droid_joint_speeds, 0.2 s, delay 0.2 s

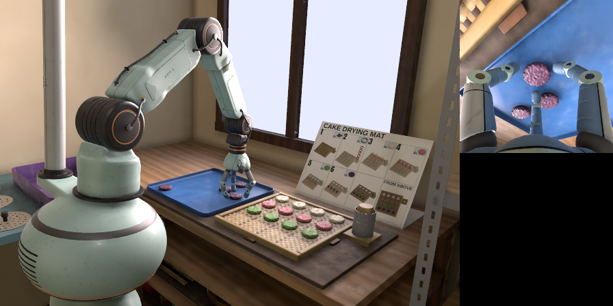R joints -10 46 99 -1 30 -105, 501 88 837, -1 0 -100, -43 90 1, 61, tips 0 -38 147, 33 19 147, -33 19 146. Torso joints 315. Base. Camera -440 -858 1349, 67 70 -26, 73 -69 2

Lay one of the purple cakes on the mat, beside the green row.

[0.00, 0.00, 0.00, 0.00, 0.00, 0.00, 0.59, 0.000, 0.032, 0.000, -0.025, -0.015, 0.002, 0.025, -0.015, 0.000, 0.000, 0.000, 0.000, 0.00]
